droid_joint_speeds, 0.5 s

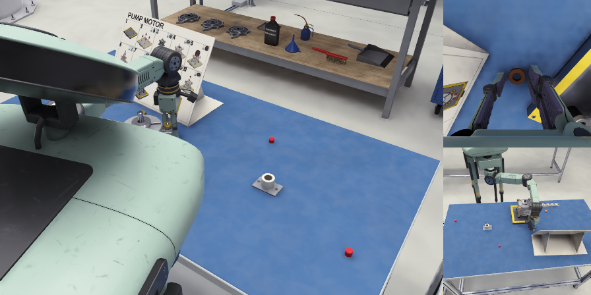R joints -53 100 91 76 80 92 55, 813 157 20, 0 0 -100, -98 -22 0, 42. Torso joints 617. Base. Camera -195 -334 796, 76 24 -61, 30 -95 0

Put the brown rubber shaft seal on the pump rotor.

[0.00, 0.00, 0.00, 0.00, 0.00, 0.00, 0.00, 0.85, 0.000, 0.000, 0.000, 0.000]
